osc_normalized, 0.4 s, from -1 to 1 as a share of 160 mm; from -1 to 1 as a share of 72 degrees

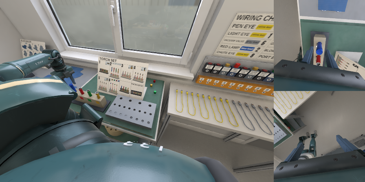R 380 -336 499, 0 0 -100, 0 -100 0, 110. L 201 729 173, -1 0 -100, 98 18 -1, 40. Base. Head 38 44. Camera 94 50 591, 57 44 -70, 61 -79 0

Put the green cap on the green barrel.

[0.000, 0.000, 0.000, 0.000, 0.000, 0.000, -1.00, 0.013, -0.006, 0.100, 0.000, 0.000, 0.000, 0.27, 0.000, 0.000, 0.000, 0.000, 0.000]
